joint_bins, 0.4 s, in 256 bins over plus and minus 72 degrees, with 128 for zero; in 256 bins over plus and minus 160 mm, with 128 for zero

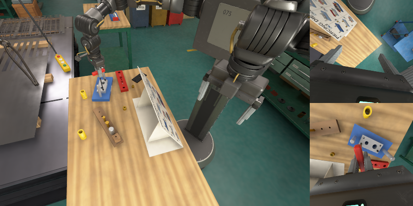R joints 89 62 -109 80 -71 2 -65, 494 -550 1028, 0 -1 -100, -12 -99 1, 15. L joints 122 17 -102 97 -85 31 168, 510 133 1318, 0 0 -100, 0 100 0, 110. Torso joints 918. Base. Camera 845 163 1635, -52 -40 -76, -67 74 6

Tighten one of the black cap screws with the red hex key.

127 128 130 127 127 128 141 0 128 128 128 128 128 128 128 255 128 128 128 128
